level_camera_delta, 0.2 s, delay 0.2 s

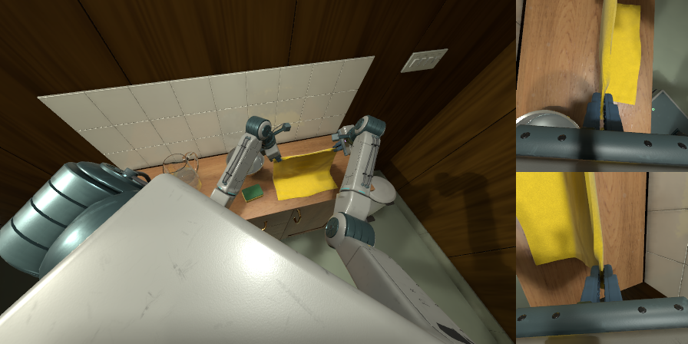R 357 590 526, -9 92 39, -20 -40 89, 6. L 89 592 470, 42 90 9, 22 0 -98, 5. Camera 1594, 0 83 56, 100 0 0

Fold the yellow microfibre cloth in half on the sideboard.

R491547546506500501499 L491547545499500507499
